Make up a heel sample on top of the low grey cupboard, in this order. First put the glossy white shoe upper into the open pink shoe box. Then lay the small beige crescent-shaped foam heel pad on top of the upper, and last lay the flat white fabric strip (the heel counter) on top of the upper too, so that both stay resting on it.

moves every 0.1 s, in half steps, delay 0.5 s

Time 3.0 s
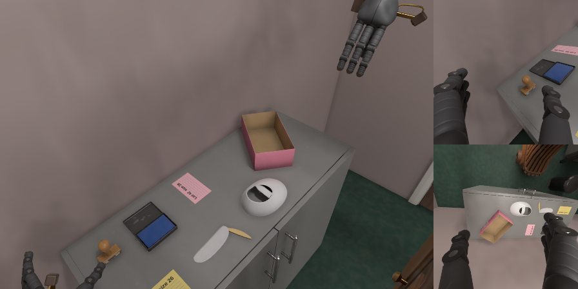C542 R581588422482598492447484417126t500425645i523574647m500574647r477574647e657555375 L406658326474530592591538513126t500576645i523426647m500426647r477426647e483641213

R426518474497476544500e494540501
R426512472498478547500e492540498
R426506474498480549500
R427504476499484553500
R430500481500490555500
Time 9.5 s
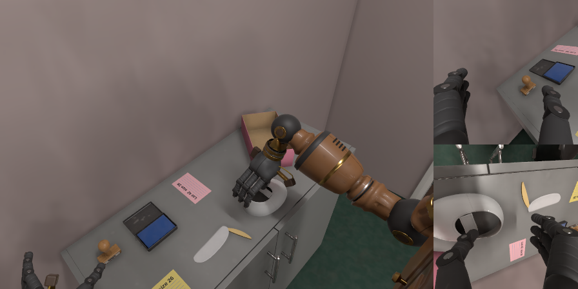C542 R517677391466593489433467433092t500442646i523551647m500551647r477551647e597642339 L406658326474530592591538513126t500576645i523426647m500426647r477426647e483641213

R497518495t500510500i500488500m500488500r500488500
Rt500510500i500494500m500494500r500494500
Rt500512500i500494500m500494500r500494500
Rt500505500i500494500m500494500r500494500
Rt500505500
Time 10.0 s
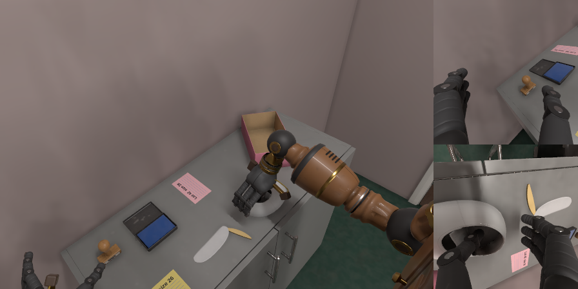C542 R515688389465593489433467433063t500453645i523534647m500534647r477534647e595643334 L406658326474530592591538513126t500576645i523426647m500426647r477426647e483641213

Rt500505500i500494500m500494500r500494500
Rt500505500i500494500m500494500r500494500
Rt500506500i500494500m500494500r500494500
Rt500506500i500494500m500494500r500494500
Rt500506500i500494500m500494500r500494500
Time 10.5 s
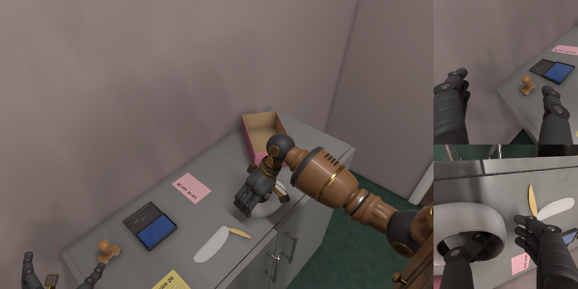C542 R514689388465593489433468433040t500465645i523522647m500522647r477522647e594644333 L406658326474530592591538513126t500576645i523426647m500426647r477426647e483641213

Rt500506500i500494500m500494500r500494500
Rt500506500i500494500m500494500r500494500
Rt500506500i500494500m500494500r500494500
Rt500506500i500494500m500494500r500494500
Rt500506499i500494499m500494499r500494499
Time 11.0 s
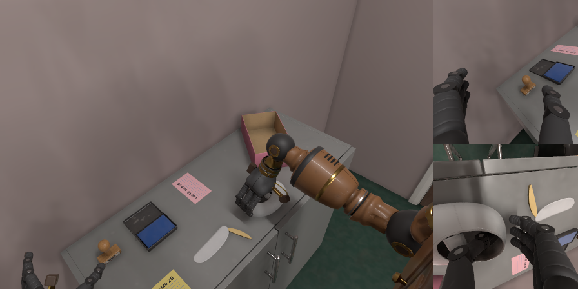C542 R514689388465593489433468433024t500472645i523514647m500514647r477514647e594644333 L406658326474530592591538513126t500576645i523426647m500426647r477426647e483641213

Rt500506499i500494499m500494499r500494499
Rt500506500
Ri500497500m500496500r500497500
Rt500505500
Rt500506499
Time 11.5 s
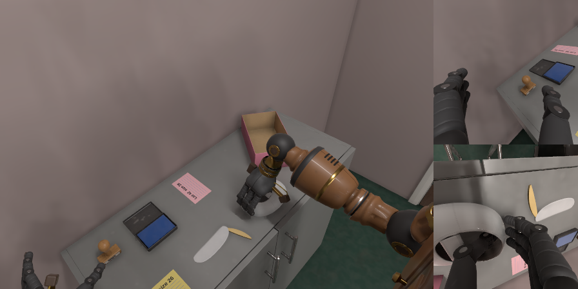C542 R514689388465593489433467433008t500480645i523506647m500506647r477506647e594644333 L406658326474530592591538513126t500576645i523426647m500426647r477426647e483641213

R500500500t500507499
Rt500503499
Rt500508496i500496498m500493497r500496498
Rt500514494i500493497m500490496r500493497
Rt500518491i500492496m500488494r500491496
